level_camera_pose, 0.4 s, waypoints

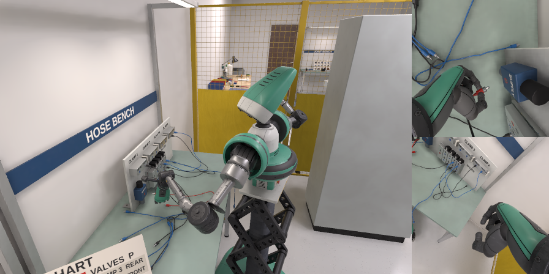R 281 506 1604, 0 100 0, -100 0 8, 10, tips 18 29 106, 17 65 108, 7 44 74, -10 41 66, -21 39 59. L -276 802 1054, -32 49 81, 5 -84 53, 0, tips 18 -36 106, 19 -56 108, 6 -45 62, -10 -43 55, -22 -42 51. Base. Camera 886, 0 40 92, 100 1 0
R570627651500600500400500508010t500500500i500500500m500500500r500500500l500500500 L431701514468549581505416553000t500500500i500500500m500500500r500500500l500500500 B500500500

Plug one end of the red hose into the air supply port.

R570627651500600500400500508011t499500500l500500499 L423702515468549581505416554000t502483492i504519485l501501500
